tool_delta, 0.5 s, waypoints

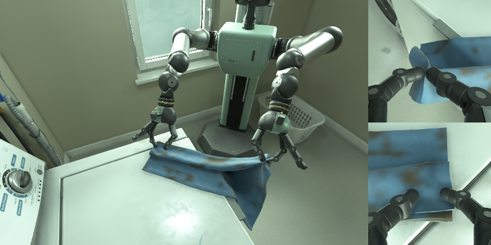R -103 585 524, -16 82 -55, -95 2 30, 25, tips 0 -22 145, 23 99 132, 0 20 146, -23 102 130. L 236 520 401, -30 69 -66, -91 0 42, 1, tips 0 5 141, 23 -103 129, 0 -14 143, -23 -103 128. Camera 1537, -2 67 74, 100 3 0

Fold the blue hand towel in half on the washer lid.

R494500509500500500501t500500500i500504496m500500500r500502499 L500500499500500500499t500488493i500499499m500516493r500501501
